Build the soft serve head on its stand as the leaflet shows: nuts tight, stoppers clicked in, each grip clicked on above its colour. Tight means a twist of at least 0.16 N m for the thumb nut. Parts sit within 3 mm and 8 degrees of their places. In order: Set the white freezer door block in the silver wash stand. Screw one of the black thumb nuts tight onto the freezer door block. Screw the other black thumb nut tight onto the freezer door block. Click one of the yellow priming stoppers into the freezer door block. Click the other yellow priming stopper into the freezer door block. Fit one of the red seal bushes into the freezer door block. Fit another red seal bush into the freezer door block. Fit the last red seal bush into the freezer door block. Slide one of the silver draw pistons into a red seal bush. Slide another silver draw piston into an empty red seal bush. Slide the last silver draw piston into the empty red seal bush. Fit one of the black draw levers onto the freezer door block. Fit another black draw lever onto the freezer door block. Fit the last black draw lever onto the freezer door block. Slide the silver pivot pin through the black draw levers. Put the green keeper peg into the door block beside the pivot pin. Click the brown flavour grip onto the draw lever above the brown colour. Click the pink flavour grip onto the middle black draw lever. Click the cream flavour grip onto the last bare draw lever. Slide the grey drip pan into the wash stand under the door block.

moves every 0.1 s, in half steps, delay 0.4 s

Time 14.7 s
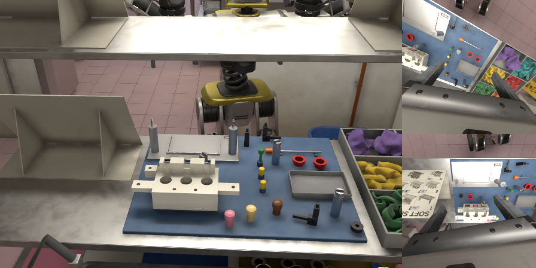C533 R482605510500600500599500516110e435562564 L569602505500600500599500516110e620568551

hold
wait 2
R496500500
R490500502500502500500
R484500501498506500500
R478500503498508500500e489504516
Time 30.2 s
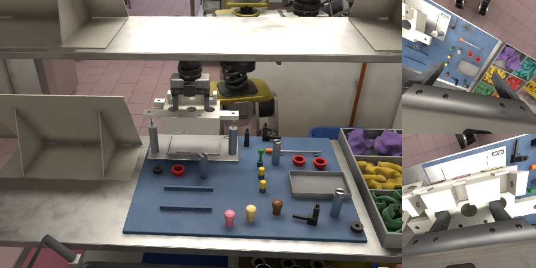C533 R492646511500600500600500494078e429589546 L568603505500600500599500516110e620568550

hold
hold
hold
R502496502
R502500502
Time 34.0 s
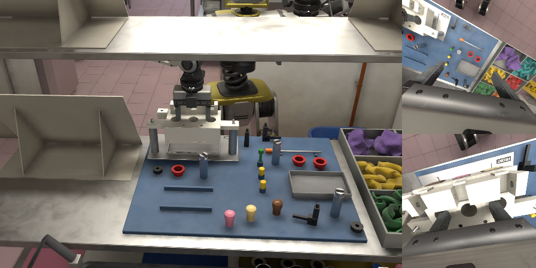C533 R493659514500600500600500493078e429593545 L568602505500600500599500515110e620568551

hold
hold
hold
hold
hold
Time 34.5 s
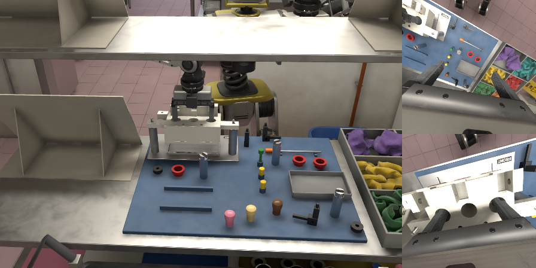C533 R493659514500600500600500494099e429593545 L568602505500600500599500515110e620568551

hold
R500500498
Re502494500
hold
R500500500
hold
R500500500
R500492500
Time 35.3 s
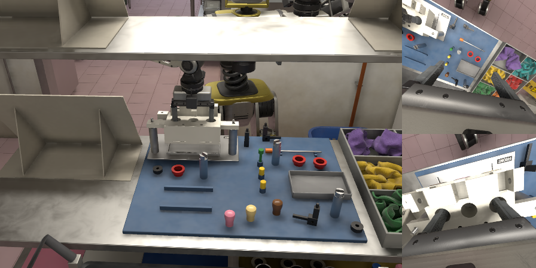C533 R493659514500600500600500494099e429593545 L568603505500600500599500515110e620568551

R500482500
R500470502
R500458502
R500454502
R500456500
R500466500
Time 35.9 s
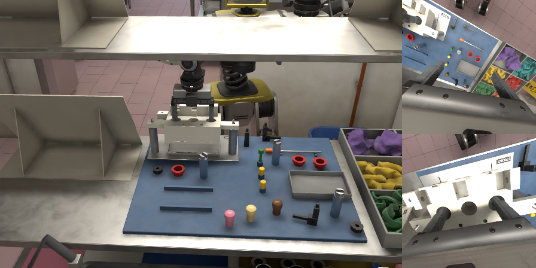C533 R493657514500600500600500494099e429592545 L568602505500600500599500515110e620568551

R500478500
R500490502
hold
R500500500
hold
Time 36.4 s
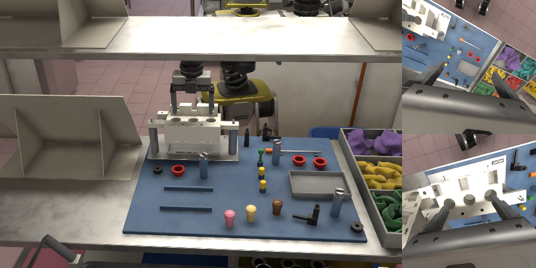C533 R493646515500600500600500494099e429589547 L568602505500600500599500515110e620568551

hold
R502500498 L502500500 B500500499
B500500498
L502500500 B500500496
R502500498 L504500502500498500500 B500500494
R506500498500498500500 L506500502 B500500493
R508500496e506490496 L508500502500498500500 B500500492
R510500496500498500500 L510500502500498500500 B500500490
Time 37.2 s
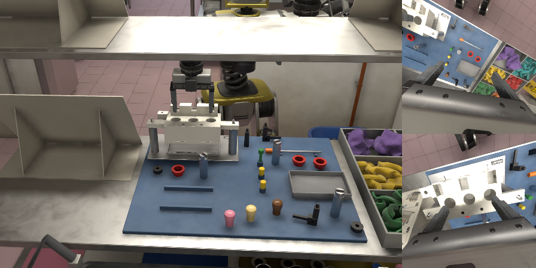C533 R493646515500600500600500493099e429589547 L568602505500600500599500515110e620568550

R510500494500496500500 L512500504500496500500 B500500488
R512500494 L514500504500496500500 B500500487
R516500493500496498500 L518500505500496500500 B500500486
R518500493500494498500 L520500505500494500500 B500500484
R518500491500494500500 L520500505500494500500 B500500483
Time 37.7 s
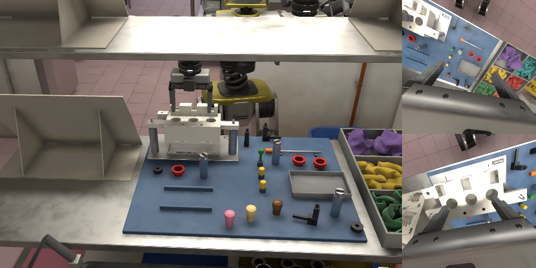C533 R492646515500600500600500492099e428587549 L566603504500600500599500514110e620568549

R520500491500494500500 L522500507500494500500 B500500482
R522500489500494500500 L526500507500494500500 B500500481
R524500489500492500500 L528500507500492500500 B500500479
R524500489500492500500 L528500507500492500500 B500500479
R526500487500492500500 L528500507500492500500 B500500478
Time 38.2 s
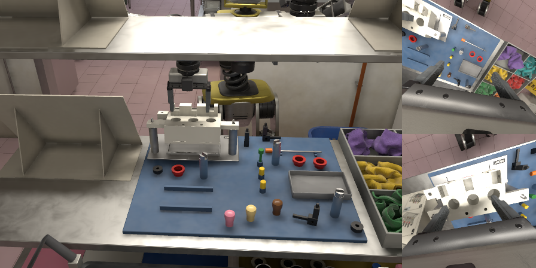C533 R491646516500600500600500491099e428586552 L565603504500600500599500513110e621568546

R528500485500492500500 L532500509500492500500 B500500477
R528500485500492500500 L532500509500492500500 B500500476
R530500485500492500500 L534500509502492500500e528496515 B500500476
R532500485500490500500 L534498509502490500500e527496517 B500500476
R532500485498490500500 L536498509500490500500 B500500476
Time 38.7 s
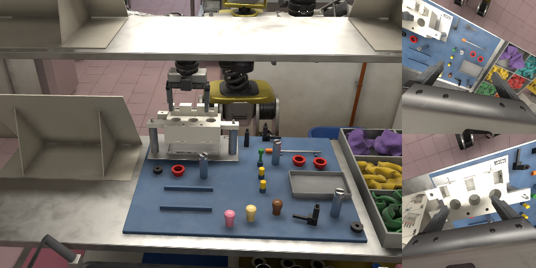C533 R490646516500600500599500490099e429584555 L564603504500600499599500512110e622569541

R532500485498490500500 L536500509500490500500 B500500475
R532498485500490500500 L536500509500490500500 B500500475
R532500485500490500500e529490477 L536500509500490500500 B500500475
R533500483500490500500 L538500509500490498500 B500500475
R533500483500490500500 L538500511500490498500 B500500475
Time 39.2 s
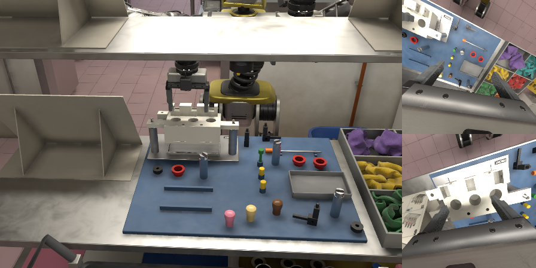C533 R490646516500600500599500489099e431583558 L564602504499600500599501512110e624570538

R533500483500490498500 L538500509500490500500 B500500476
R533500483500490498500 L538500509500490500500 B500500476
R532500485500490500500 L536500509500490500500 B500500476
R532500485500490500500 L536500509500492500500 B500500477
R530500485500490500500 L536500509500492500500 B500500478
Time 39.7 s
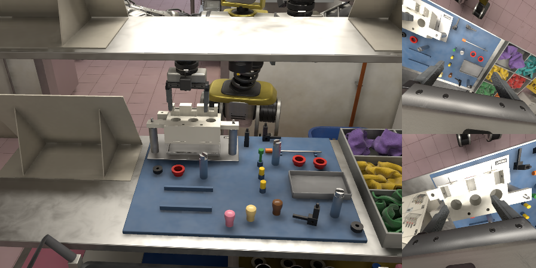C533 R489646517500600500599500489099e433582560 L564602504500600500599500512110e625571534

R530500485500492500500 L534500509500490500500 B500500479
R530500485498492500500 L532500509502490500500 B500500479
R528500485498492500500 L532500509502492500500e525504517 B500500480
R526500487500492500500 L532500507500492500500 B500500481
R526500489500492500500e525494483 L530500507500492500500 B500500483
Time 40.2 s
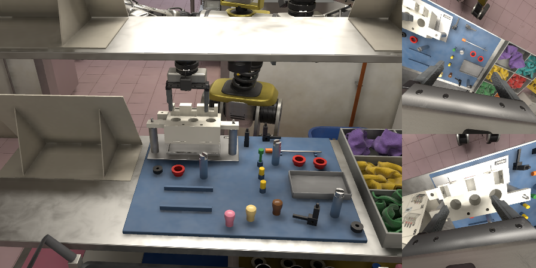C533 R490646516500600501600500490099e436582563 L564602504500600499599500512110e626574530

R526500487500492500500 L528500507500492500500 B500500484
R524500487500492500500 L526500507500494500500 B500500485
R522500489500494500500 L524500507500494498500 B500500486
R520500491500494500500 L522500507500494498500 B500500488
R518500491500494500500 L520500507500494500500 B500500490
